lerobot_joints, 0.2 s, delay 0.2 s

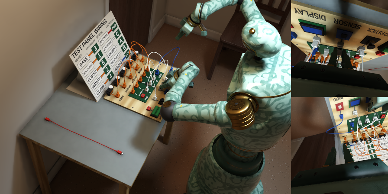R joints 119 58 -98 124 107 -96 97, 517 -240 252, 41 0 -91, 1 100 0, 23. L joints 73 5 -90 98 63 -115 129, 504 -49 55, 58 1 -81, 0 100 1, 15. Torso joints 228. Base. Camera 175 1196 1433, 21 -62 -76, -91 -41 9
{"right_j1.pos": 119.5, "right_j2.pos": 57.5, "right_j3.pos": -98.0, "right_j4.pos": 123.8, "right_j5.pos": 107.2, "right_j6.pos": -96.3, "right_j7.pos": 97.3, "right_grip.pos": 21, "left_j1.pos": 73.1, "left_j2.pos": 4.7, "left_j3.pos": -90.0, "left_j4.pos": 98.3, "left_j5.pos": 62.7, "left_j6.pos": -115.2, "left_j7.pos": 129.4, "left_grip.pos": 14, "t1.pos": 228.2, "forward.pos": 0.0, "left.pos": 0.0, "turn_left.pos": 0.0}

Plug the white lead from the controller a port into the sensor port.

{"right_j1.pos": 119.5, "right_j2.pos": 57.5, "right_j3.pos": -98.0, "right_j4.pos": 123.8, "right_j5.pos": 107.2, "right_j6.pos": -96.3, "right_j7.pos": 97.3, "right_grip.pos": 21, "left_j1.pos": 72.3, "left_j2.pos": 4.9, "left_j3.pos": -90.8, "left_j4.pos": 97.5, "left_j5.pos": 60.8, "left_j6.pos": -113.3, "left_j7.pos": 128.7, "left_grip.pos": 0, "t1.pos": 228.2, "forward.pos": -0.1, "left.pos": -0.1, "turn_left.pos": 0.0}
